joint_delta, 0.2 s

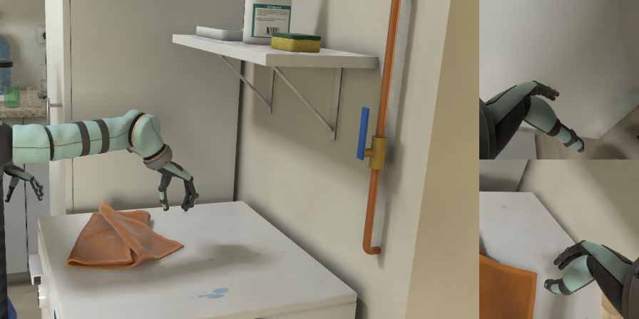R joints 30 72 -19 87 88 -70 29, 528 -467 955, -4 -1 -100, 100 5 -4, 31, tips 13 18 104, 18 61 105, 4 61 105. L joints -35 15 -13 133 17 -65 30, 236 239 762, 0 0 -100, -100 0 0, 81, tips 13 10 103, 18 -89 104, 3 -89 105. Torso joints 280. Camera 156 -1658 1390, 39 89 -25, 92 -39 6

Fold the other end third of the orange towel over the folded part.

R492482492497472518503501t500500500i500500500m500501500
